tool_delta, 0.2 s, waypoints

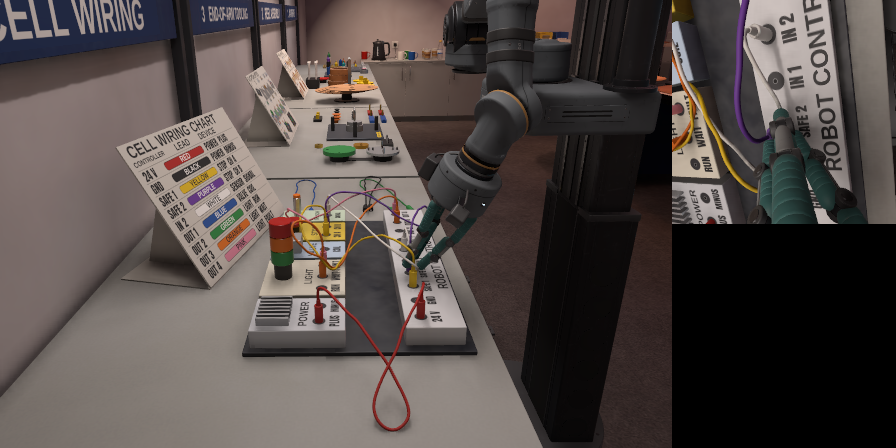R 136 405 833, -36 90 25, 83 19 52, 26. Base. Camera 475, -1 37 93, 100 2 0

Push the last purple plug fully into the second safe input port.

R500500472500500500501 B500500500
